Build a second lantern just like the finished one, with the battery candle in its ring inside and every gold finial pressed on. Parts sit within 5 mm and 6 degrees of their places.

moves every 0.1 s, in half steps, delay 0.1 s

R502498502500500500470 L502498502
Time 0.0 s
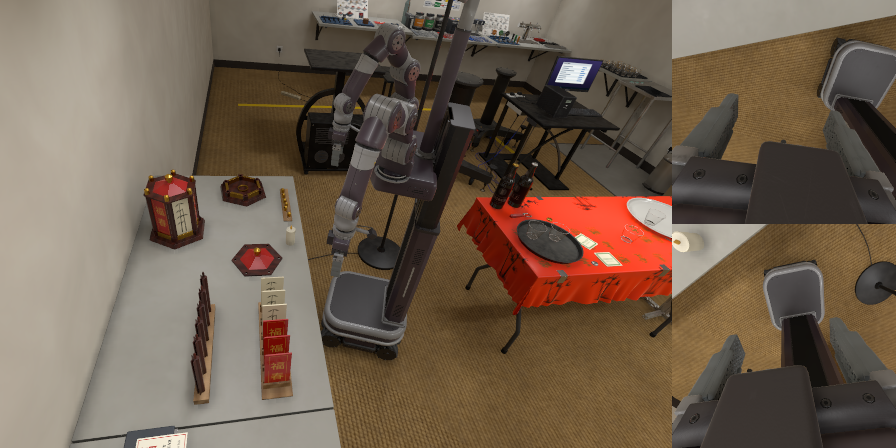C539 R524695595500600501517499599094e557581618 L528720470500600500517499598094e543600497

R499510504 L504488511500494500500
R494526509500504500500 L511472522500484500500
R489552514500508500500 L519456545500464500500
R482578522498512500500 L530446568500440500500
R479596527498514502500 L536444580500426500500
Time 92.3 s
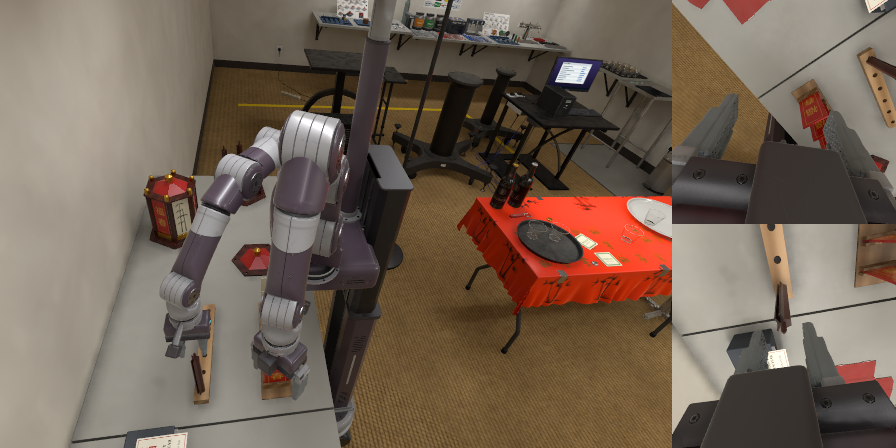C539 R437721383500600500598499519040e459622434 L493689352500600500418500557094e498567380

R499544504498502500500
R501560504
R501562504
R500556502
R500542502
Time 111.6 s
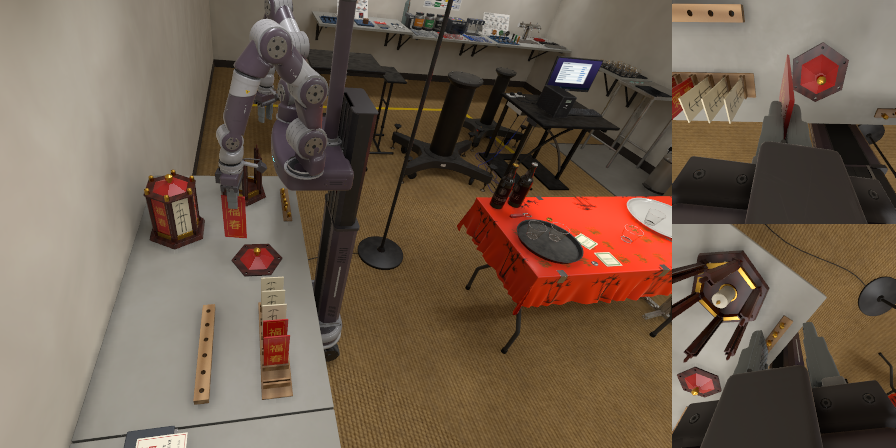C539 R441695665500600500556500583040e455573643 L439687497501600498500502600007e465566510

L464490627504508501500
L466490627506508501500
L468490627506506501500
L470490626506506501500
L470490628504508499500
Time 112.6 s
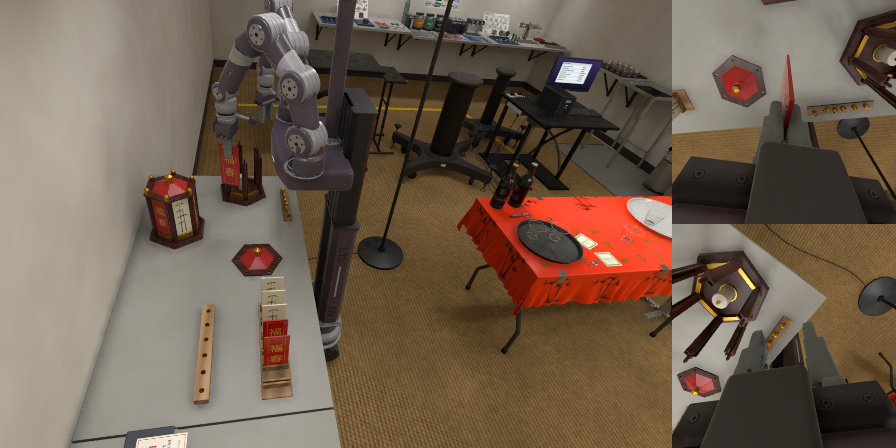C539 R440695665500600500556500583040e455573643 L421682566500600499513501599007e458572543

L483490628504506499500
L484490627504506499500
L488492627504506499500
L492498616
L497506596
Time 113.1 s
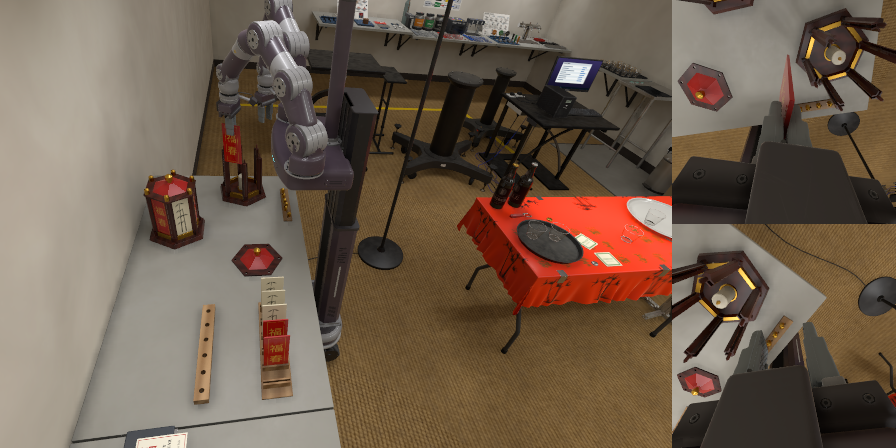C539 R440695665500600500556500583040e455573643 L417680600501600500518500598007e454582561

L499514566502502502500
L499518537
L501512514502502500500
hold
hold
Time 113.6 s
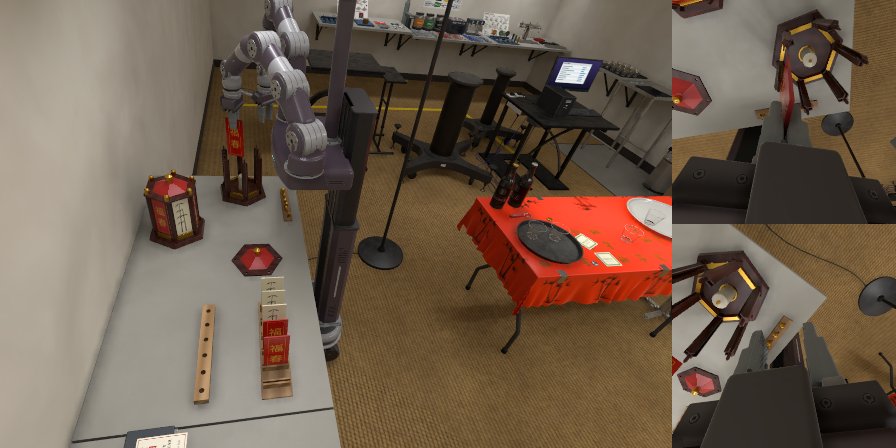C539 R441695665500600500556500583040e455573643 L416683613501600500520499598007e453588567

hold
hold
L502498500
L504498497
hold
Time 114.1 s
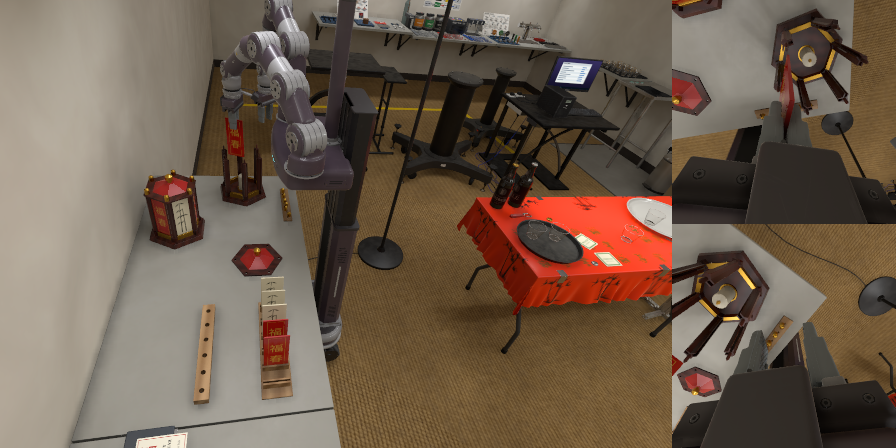C539 R441695665500600500556500583040e455573643 L416683613501600501520499598007e453588567

hold
hold
L499510494500500502500
L495522493499500504500
L495528495
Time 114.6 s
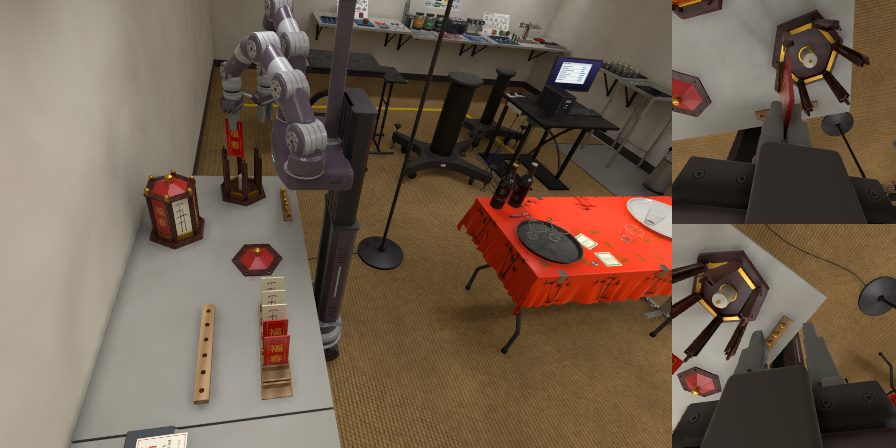C539 R441695665500600500556500583040e455573643 L416686612500600500520500598007e453589568

L500526498
L502516498
hold
hold
hold
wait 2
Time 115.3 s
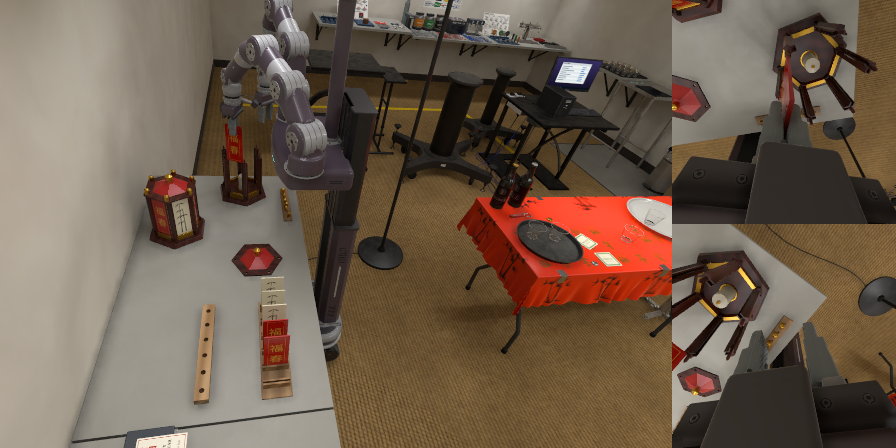C539 R441695665500600500556500583040e455573643 L415690612499600500520500598007e452591569

L501498496
hold
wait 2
L502504500
L504510501500498498500
L504512499
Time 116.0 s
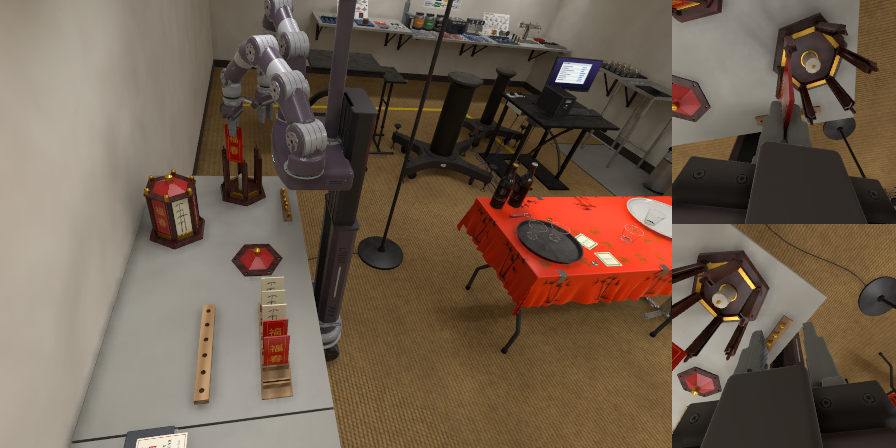C539 R441695665500600500556500583040e455573643 L415691612500600500519500598007e451592569

L502512498500500500500
hold
hold
hold
L502518498
